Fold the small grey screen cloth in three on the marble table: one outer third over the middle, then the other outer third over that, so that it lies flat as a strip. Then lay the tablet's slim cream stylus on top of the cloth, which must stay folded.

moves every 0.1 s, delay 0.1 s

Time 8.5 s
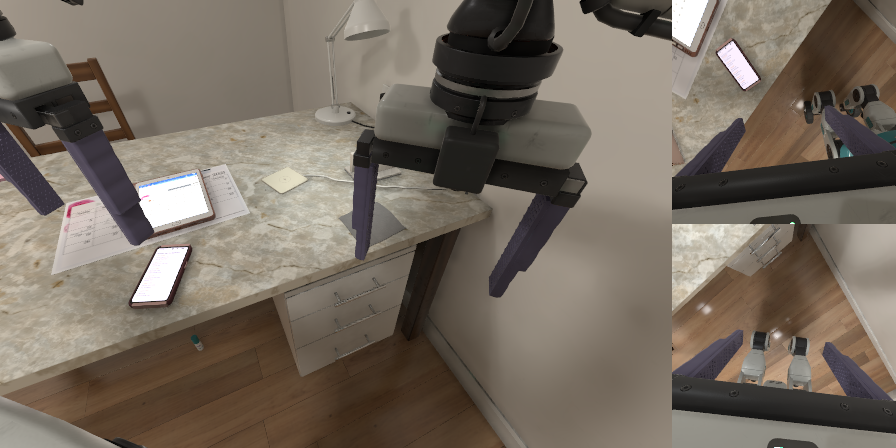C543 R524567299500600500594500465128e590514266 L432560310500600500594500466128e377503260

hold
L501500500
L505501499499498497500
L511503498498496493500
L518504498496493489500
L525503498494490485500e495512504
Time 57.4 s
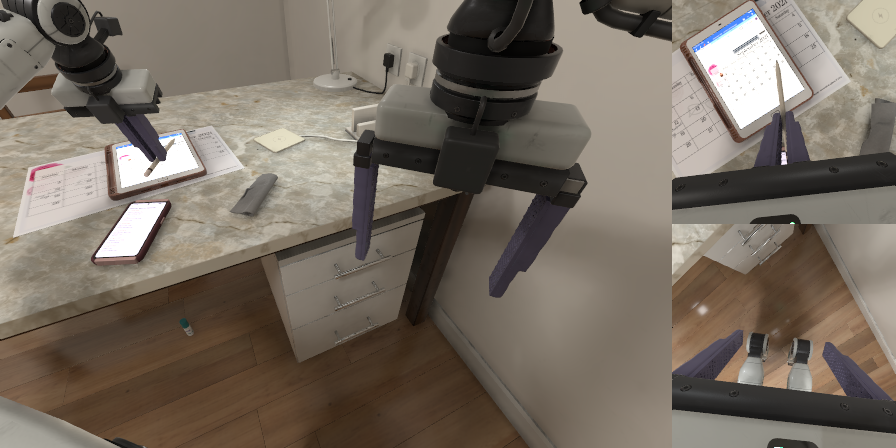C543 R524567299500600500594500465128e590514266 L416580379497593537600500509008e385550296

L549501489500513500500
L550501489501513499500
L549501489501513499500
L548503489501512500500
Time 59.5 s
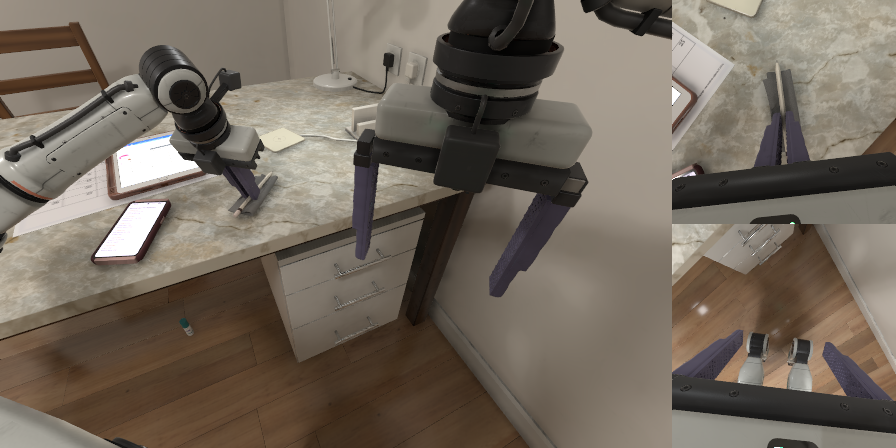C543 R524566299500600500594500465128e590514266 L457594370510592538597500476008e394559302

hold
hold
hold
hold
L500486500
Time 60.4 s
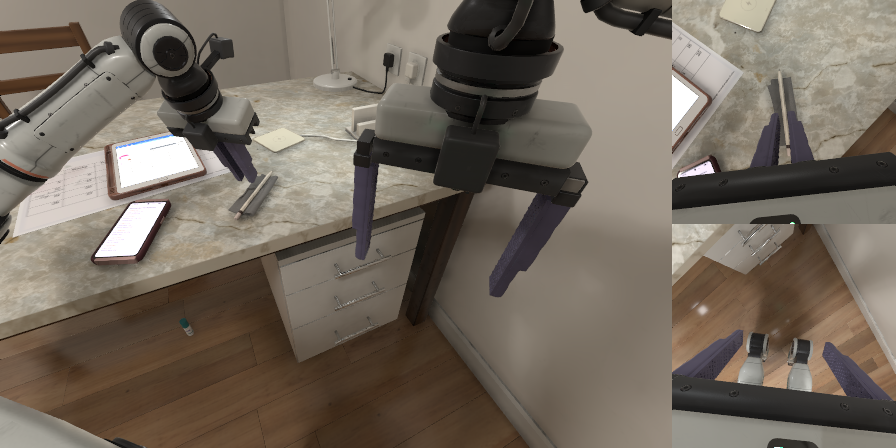C543 R524566299500600500594500465128e590514266 L457579368509592538597500477026e397554305

L499466496e502478505
L499481498e500486502
L499494499e499495500
hold
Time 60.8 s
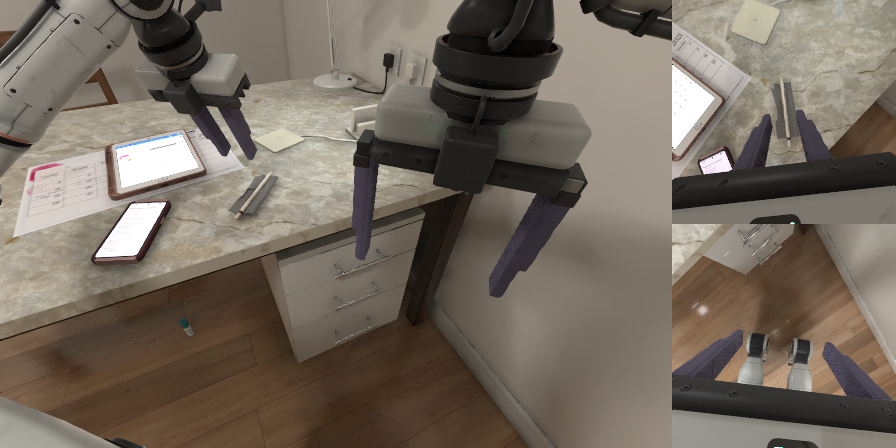C543 R524567299500600500594500465128e590514266 L456570367509592538597500477040e398548307

hold
hold
hold
hold
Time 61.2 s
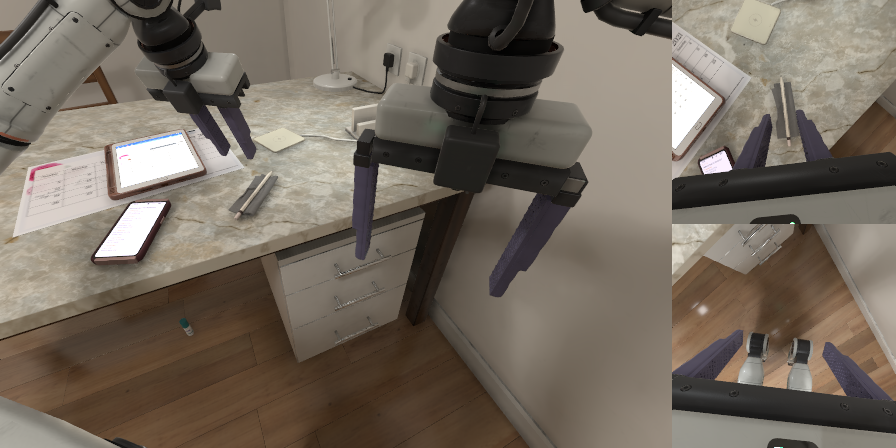C543 R524566299500600500594500465128e590514266 L456569367509592538597500477040e398548307

hold
hold
hold
hold
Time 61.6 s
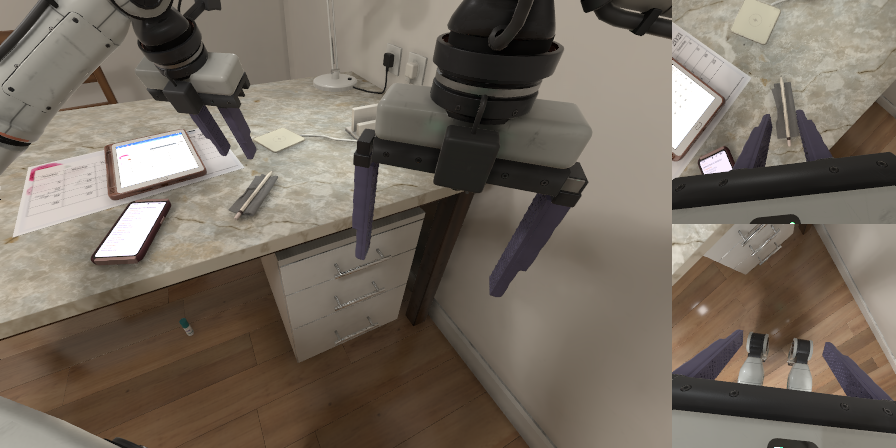C543 R524566299500600500594500465128e590514266 L456569367509592538597500477040e398548307

done
